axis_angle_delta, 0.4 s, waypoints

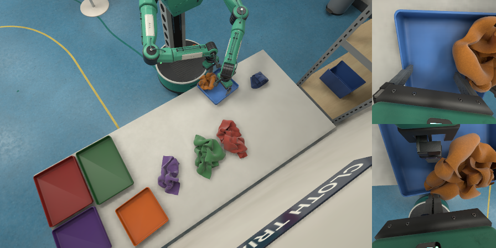R 566 -84 803, 13 2 -99, 14 -99 0, 2. L 715 -86 797, 0 -1 -100, -100 0 0, 108. Base. Camera 1210 -665 2015, -31 17 -94, 52 85 -1

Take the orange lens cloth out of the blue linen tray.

right position: 0.4 -0.1 0.2; rotation: -0.63 0.08 -0.77 0.1; gripper: 0.0
left position: 1.3 0.4 -1.7; rotation: 0.04 -0.99 0.14 3.9; gripper: 10.8
base: 0.0 0.0 0.0
